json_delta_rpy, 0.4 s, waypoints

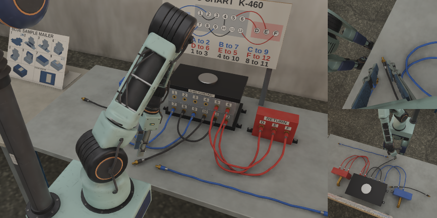R 335 51 938, -17 20 -96, 76 65 0, 31. Base. Camera -428 -351 1782, 74 29 -61, 37 -93 0

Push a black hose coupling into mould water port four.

{"arm": {"position": {"x": 6.3, "y": -3.6, "z": -65.2}, "rotation": {"roll": -1.6, "pitch": -1.1, "yaw": 2.4}}, "base": {"forward": -0.1, "left": 0.1, "turn_left": 0.0}}
